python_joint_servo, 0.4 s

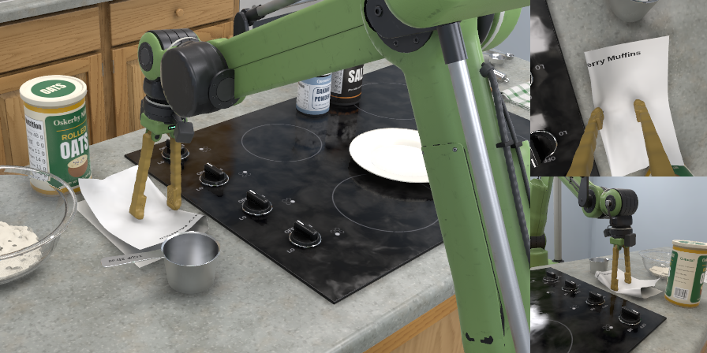R joints 5 29 119 7 90 -5, 790 -35 22, 0 13 -99, 1 99 13, 55. Torso joints 228. Camera -144 594 732, 63 -59 -50, -66 -75 5
arm.servo_j([0.091, 0.503, 2.075, 0.130, 1.567, -0.083])
arm.gripper.move(0.055)
torso.move(0.228)

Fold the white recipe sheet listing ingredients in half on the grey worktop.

arm.servo_j([0.099, 0.511, 2.083, 0.148, 1.573, -0.099])
arm.gripper.move(0.009)
